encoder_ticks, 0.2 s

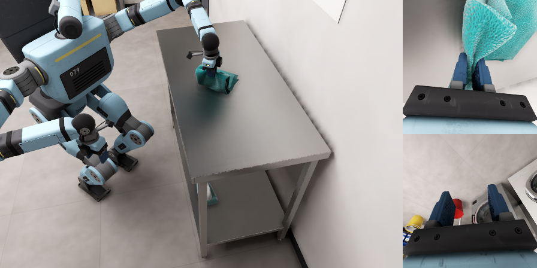R joints 97 61 -92 113 -85 93 -48, 532 -340 974, 0 0 -100, 98 18 0, 56. L joints 116 35 -116 84 108 -89 54, 674 283 1037, -3 13 -99, -19 97 14, 13. Torso joints 185. Camera 1281 -736 1887, -37 57 -73, 84 54 -1
3151,2740,1003,3332,1077,3102,1500,56,3371,2449,728,2998,3275,1031,2658,13,185

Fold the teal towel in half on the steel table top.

3150,2741,1003,3332,1076,3101,1499,56,3352,2411,720,2988,3275,1055,2682,7,185
